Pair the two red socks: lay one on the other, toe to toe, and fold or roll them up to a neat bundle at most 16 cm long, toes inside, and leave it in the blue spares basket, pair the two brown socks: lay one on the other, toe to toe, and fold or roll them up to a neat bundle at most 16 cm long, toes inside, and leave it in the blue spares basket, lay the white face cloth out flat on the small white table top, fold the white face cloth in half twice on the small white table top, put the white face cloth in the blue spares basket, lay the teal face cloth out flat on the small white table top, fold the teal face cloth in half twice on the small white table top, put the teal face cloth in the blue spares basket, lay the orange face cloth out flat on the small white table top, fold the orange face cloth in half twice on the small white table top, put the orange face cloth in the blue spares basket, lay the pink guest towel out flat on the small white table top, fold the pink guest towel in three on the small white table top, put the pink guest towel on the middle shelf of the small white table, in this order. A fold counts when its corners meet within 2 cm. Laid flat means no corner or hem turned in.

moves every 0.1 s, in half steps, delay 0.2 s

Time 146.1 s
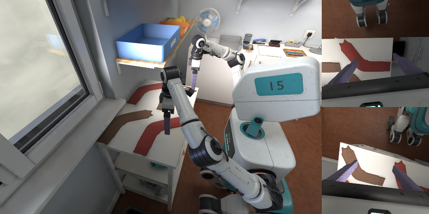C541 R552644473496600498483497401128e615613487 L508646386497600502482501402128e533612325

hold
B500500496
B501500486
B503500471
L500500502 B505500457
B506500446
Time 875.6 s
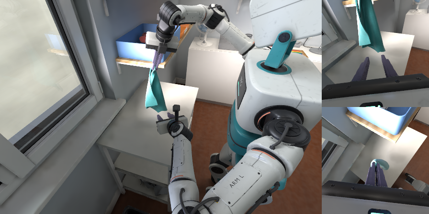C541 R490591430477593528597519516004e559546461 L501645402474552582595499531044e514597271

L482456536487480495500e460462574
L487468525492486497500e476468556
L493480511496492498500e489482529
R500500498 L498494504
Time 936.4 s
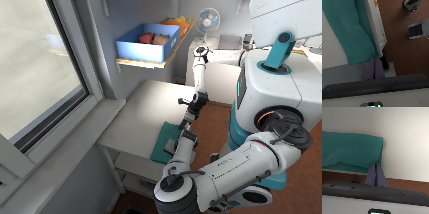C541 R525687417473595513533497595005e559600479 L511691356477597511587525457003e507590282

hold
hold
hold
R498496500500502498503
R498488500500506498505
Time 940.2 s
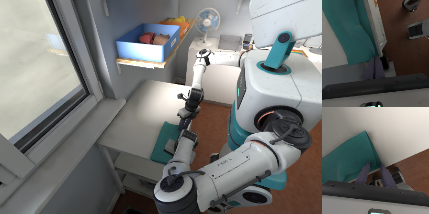C541 R529687415487599499579511561038e564605483 L511691356477597511587525457003e507590282

hold
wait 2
R500502500
R500502502500500500493
hold
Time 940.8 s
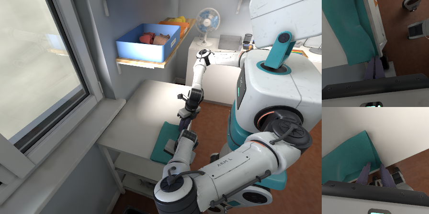C541 R529687415487599499579511561035e564606483 L511691356477597511587525457003e507590282

R500500500500500500493
hold
hold
hold
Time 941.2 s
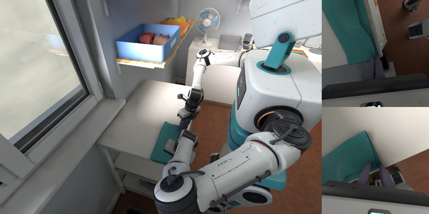C541 R529688415487599499579511561028e564606483 L511691356477597511587525457003e507590282

R500502500500500500494
R498500498
R496500498500500500490
R494500495500500500490
R494500495500500500490
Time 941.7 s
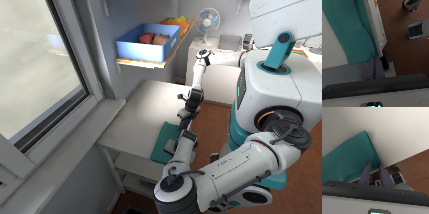C541 R528688415487599499579511561028e564606483 L511691356477597511587525457003e507590282

R494498495500500500491
R494496495
R494498495500500500497
R492500495
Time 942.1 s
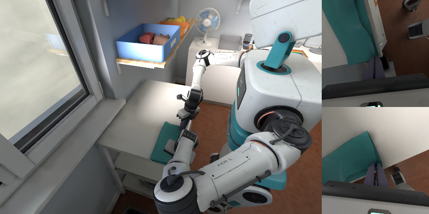C541 R527687414487599499579511561008e563606482 L511691356477597511587525457003e507590282

R494498495
R494498497
R494500497
hold
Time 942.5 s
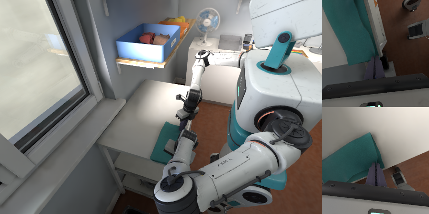C541 R526687413487599499579511561003e562606481 L511691356477597511587525457003e507590282

R498500498
hold
hold
hold
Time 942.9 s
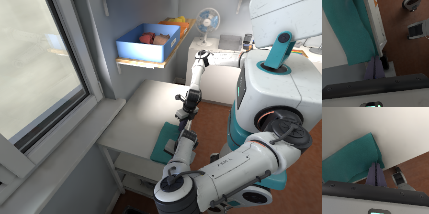C541 R525687413487599499579511561003e562606480 L511691356477597511587525457003e507590282

R502494502
R508488505
R513488507
R517492508
R517496510
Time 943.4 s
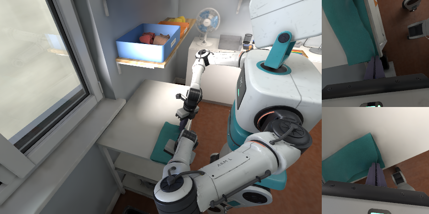C541 R526685413487599499579511561003e562605481 L511691356477597511587525457003e507590282

R517502512
R515506512
R513506507
R508504505
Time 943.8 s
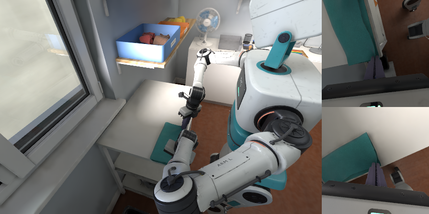C541 R531685416487599499579511561003e565605484 L511691356477597511587525457003e507590282

hold
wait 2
R500500500500500500506 L500498500500500500506
R500500500500500500515e498494500 L502494500500500500515
R504500502e500492502 L504492498
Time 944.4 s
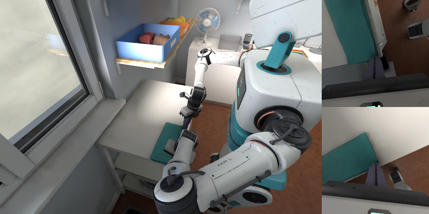C541 R532685417487599499579511561003e566605485 L511691356477597511587525457003e507590282

R506500503500500500523 L506494499500500500523
R506498505 L506494497
R506496505500500500507 L506494497500500500509
R506492505 L504492498
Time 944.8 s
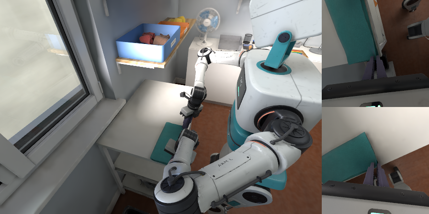C541 R532686417487599499579511561021e566604485 L511689355477597511587525458020e507589281

R504484504 L502488500
R500474502 L500474502
R498468502 L498464504
R498478500 L498476502
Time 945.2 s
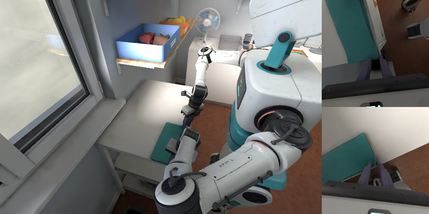C541 R533683418487599499579511561028e567603486 L512687355477597511587525458029e508588281

hold
R500500500
hold
R500498502500498500500 L500500500500500500497
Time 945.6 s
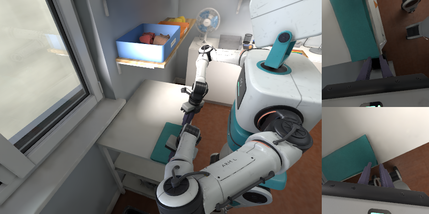C541 R533679418487599499579511561028e567601487 L512682355477597511587525458029e508586280

R495492506504492502500 L498498504500498498507
R491486511508486505500 L493496509500496496490
R490482515511480507500 L490496515499496494495
R490482517513476507500 L490498515497494492491
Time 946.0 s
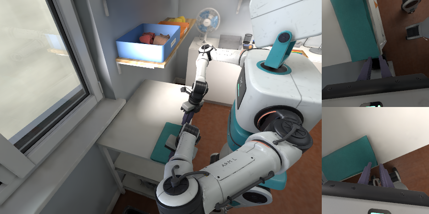C541 R532678419486599500576511564028e567600487 L512682356478597510588524458026e508586280

R490480517515474506500 L490498515499492492500
R490478517517472506500 L491498513499492492492
R490478519518472504500e490468495 L491498513499490492500
R489476525518474504500 L488498517499488492489
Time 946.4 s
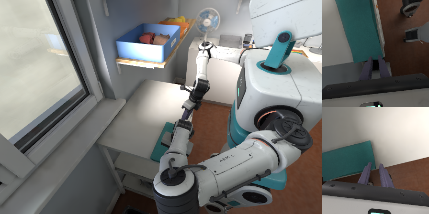C541 R530673422480598508562506578028e566596487 L510681359483598508591518463021e506585283

R486472537517480506500 L484498520499482492500e489492527
R485470549515484510500 L483500526499480490500
R482472552509482511500 L483504526499480488500
R480476552505476511500 L483508524499482488500
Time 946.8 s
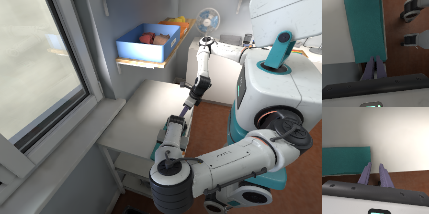C541 R527667428474595517547497588028e566589487 L507681364489599505596512473009e504584288

R481480548505472509500 L486510519497488490500
R483486544503470506500 L491512513497492494503
R485490543501470506500 L491514509498496496503
R489494543501468506500 L493514507500498498503
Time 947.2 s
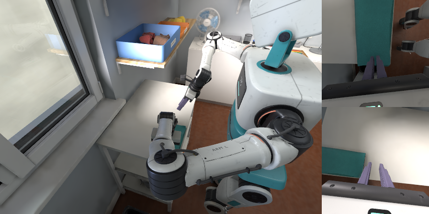C541 R524662439464592515530496595028e577585496 L503683369498600503599503484009e502585294

R489496547501468508500 L496514504500498500503
R490498553501468508500 L498514502500500500503
R494500554499468506500 L500516502500500500496
R495498548500470504500 L502516502
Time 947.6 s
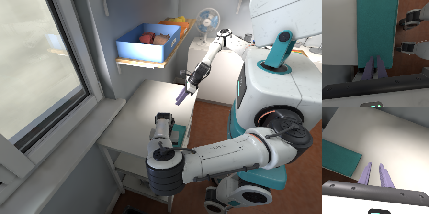C541 R521661449457590506506496600028e595584504 L502686370499600502599501486012e501587297

R498498536500474504500 L502512502
R499500524500482504500 L500508500
R499502514502492502500
hold
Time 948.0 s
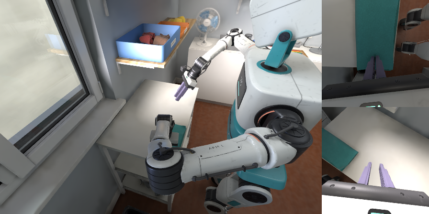C541 R521661458453588496485497599028e611584507 L502689370499600502599501486005e501589298

R500500500 L500500500500500500497
hold
hold
L500500500500500500509
hold
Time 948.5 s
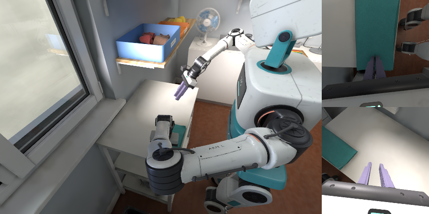C541 R520661459453588496483496599028e613585507 L502689370499600502599501486005e501589298

hold
hold
hold
hold
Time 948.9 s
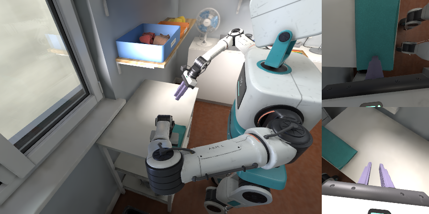C541 R520661459453588496483496599028e613585507 L502689370499600502599501486000e501589298

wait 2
L500502500
hold
L500502500
L500502500
L500504500
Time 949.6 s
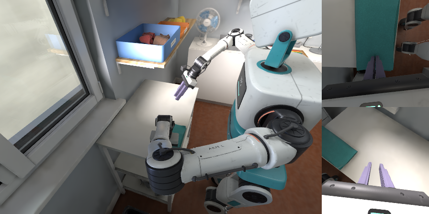C541 R520661459453588496483496599028e613585507 L502689370499600502599501486004e501589298

L498504498
L497502494
L495502487
L496502485
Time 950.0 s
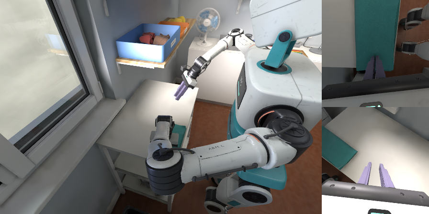C541 R520661459453588496483496599028e613585507 L502690370499600502599501486004e501590298

L497502488
L497502488
L495502487
L495502487
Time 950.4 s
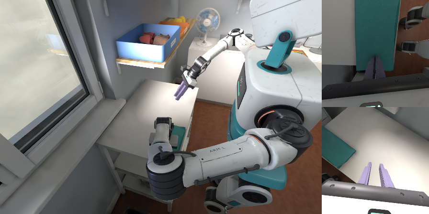C541 R520661459453588496483496599028e613585507 L501690367499600502599501486004e502590296

L496502485
L496502485
L497502490
hold
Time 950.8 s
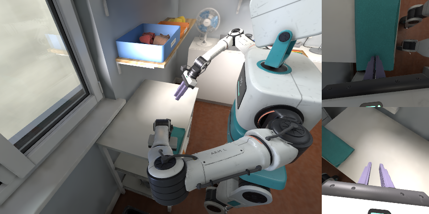C541 R521661459453588496483496599028e613585507 L500690364499600502599501486004e503589293

hold
hold
L498488498502492498505
L498474498506486497509
L496468498513480495500
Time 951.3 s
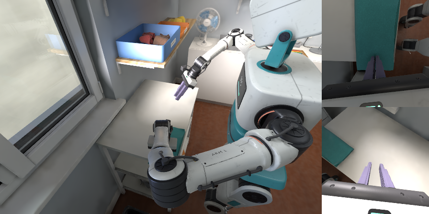C541 R521661459453588496483496599028e613585507 L500690364499600502599501486004e503589292

L496468496517474494514
L495476489517472492500
L494482485519474492506
L496484483519474492500
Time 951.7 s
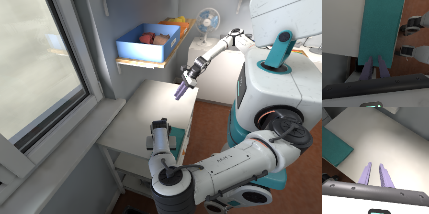C541 R520661459453588496483496599028e613585507 L499684363502599511600498501019e506588284

L496486481517474490506
L494488481517476488500
L492490481519478488506
L494490481520478486500
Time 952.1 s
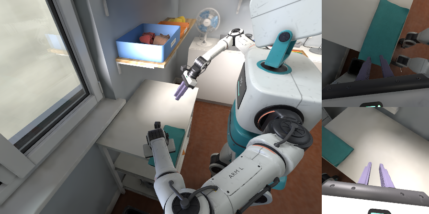C541 R520661459453588496483496599028e613585507 L498680360505597525597490521031e513589272

L496492481520478484505
L496494481518478484500
L498496480518478484504
L498496482518478482500
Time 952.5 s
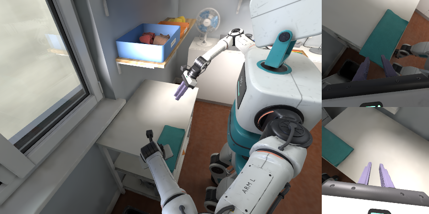C541 R520661459453588496483496599028e613585507 L496677356510591540591476534042e520590262

L496500483518480482504
L496504485518482482500
L496504485518482480504
L498506486518480480500
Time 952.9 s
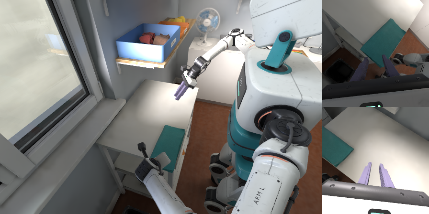C541 R520661459453588496483496599028e613585507 L496676352514583553580459544050e527592257

L500510486518482480504
L500512484518484478500
L500514482516484478500
L500516486516484478500
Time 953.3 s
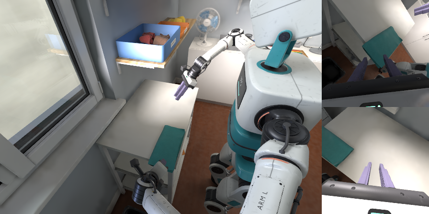C541 R520661459453588496483496599028e613585507 L495678348518573567565441547058e530595254

L499518490519486476504
L499520492517488476500
L499520494517488476500
L500520498517488476500
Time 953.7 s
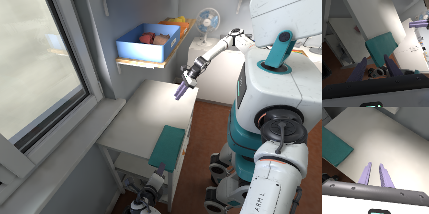C541 R520661459453588496483496599028e613585507 L494682345522558579545422544062e530600255

L502522502517488474500
L509526509515490473500
L515528514513492473500
L515524514511494477500e485532525
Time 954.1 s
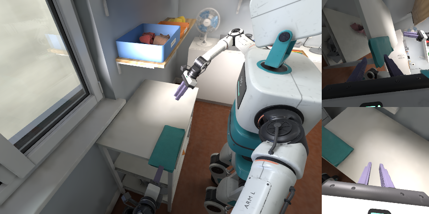C541 R520661459453588496483496599028e613585507 L494685344524544586527411538062e528606259

Re500496500 L511520511508496485500
L505510507505498492500
hold
L500500500
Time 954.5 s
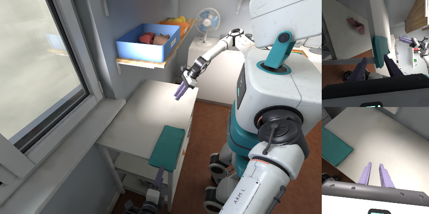C541 R520661460453588496483496599028e613584507 L496691347527532591510405531062e525613264

hold
L500500502500500500503
L503500508
L506500515500500500494
L510498521
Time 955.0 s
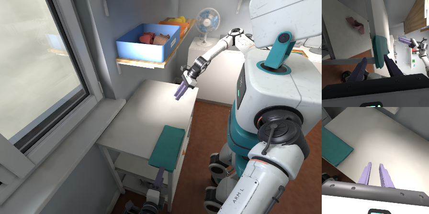C541 R520661459453588496483496599028e613584507 L497691347527531591509405530062e525614264

L511498527498500500487
L509498529
L507498525
L506498521
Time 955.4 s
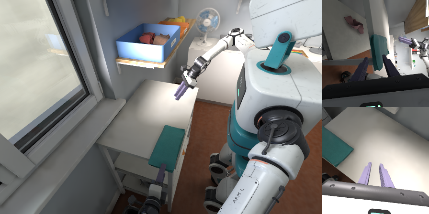C541 R520661459453588496483496599028e613584507 L499691353527532591509405531052e525614264

L504498517
L503498508
L502500502502500500503
hold
